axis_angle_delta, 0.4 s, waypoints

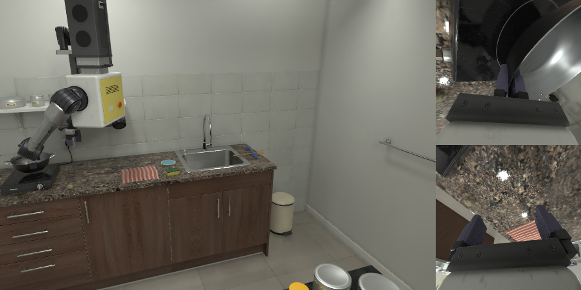R 370 -280 261, 0 0 -100, 0 -100 0, 94. L 561 -85 150, 27 -34 -90, 58 -69 43, 7. Base. Camera -850 1578 892, 10 -94 -31, -99 -11 0

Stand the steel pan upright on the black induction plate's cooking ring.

right position: 0.0 0.0 0.0
left position: 0.6 0.1 -2.4; rotation: -0.67 -0.74 -0.04 1.5; gripper: 0.0
base: 0.0 0.0 0.0
